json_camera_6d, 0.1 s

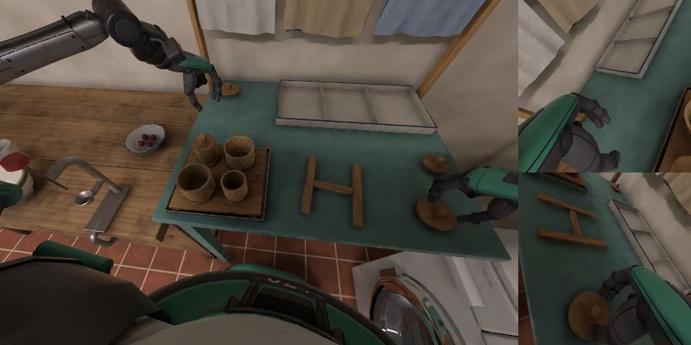R 412 75 398, 2 55 84, -56 -69 47, 43, tips 15 18 125, 23 76 125, 6 76 125, -10 40 66, -22 39 60. L -137 -190 489, 2 56 83, -63 65 -42, 42, tips 15 -18 124, 23 -75 126, 7 -76 125, -10 -41 66, -21 -39 59. Base. Head 14 52. Camera 432, -2 -55 -83
{"right": {"position": [0.412, 0.075, 0.398], "rotation": [-0.829, 0.478, -0.289, -0.558, -0.686, 0.467], "gripper": 0.043, "thumb": [0.015, 0.018, 0.125], "index": [0.023, 0.076, 0.125], "middle": [0.006, 0.076, 0.125], "ring": [-0.010, 0.040, 0.066], "little": [-0.022, 0.039, 0.060]}, "left": {"position": [-0.137, -0.190, 0.489], "rotation": [0.777, 0.511, -0.368, -0.629, 0.653, -0.421], "gripper": 0.042, "thumb": [0.015, -0.018, 0.124], "index": [0.023, -0.075, 0.126], "middle": [0.007, -0.076, 0.125], "ring": [-0.010, -0.041, 0.066], "little": [-0.021, -0.039, 0.059]}, "base": [0.000, 0.000, 0.000], "head": [0.250, 0.900]}

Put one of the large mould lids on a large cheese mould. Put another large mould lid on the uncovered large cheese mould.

{"right": {"position": [0.412, 0.077, 0.401], "rotation": [-0.829, 0.478, -0.290, -0.558, -0.686, 0.467], "gripper": 0.042, "thumb": [0.015, 0.018, 0.125], "index": [0.024, 0.076, 0.125], "middle": [0.006, 0.075, 0.125], "ring": [-0.011, 0.040, 0.066], "little": [-0.021, 0.039, 0.060]}, "left": {"position": [-0.137, -0.225, 0.519], "rotation": [0.853, 0.424, -0.306, -0.522, 0.719, -0.459], "gripper": 0.042, "thumb": [0.015, -0.018, 0.124], "index": [0.023, -0.075, 0.126], "middle": [0.007, -0.075, 0.125], "ring": [-0.010, -0.041, 0.066], "little": [-0.021, -0.040, 0.059]}, "base": [0.000, 0.000, 0.000], "head": [0.249, 0.900]}
